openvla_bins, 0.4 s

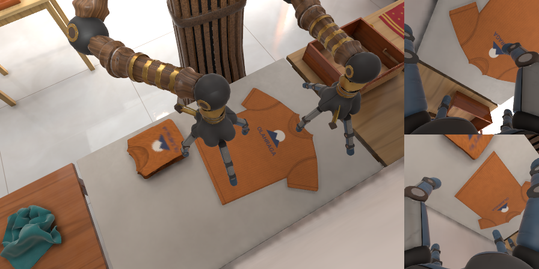R 43 24 837, 7 42 90, 94 -34 8, 183, tips 0 -101 179, 145 0 158, 0 101 179, -145 0 158. L 444 -57 943, 7 42 90, -94 34 -8, 182, tips 0 101 179, 146 0 158, 0 -101 179, -146 0 158. Base. Camera 1855, -7 -42 -90

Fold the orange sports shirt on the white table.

128 130 130 129 134 144 206 128 133 128 128 128 128 128 117 128 128 128 128 128 131 133 129 135 145 204 128 123 128 128 128 128 128 139 128 128 128 128 128 128 128
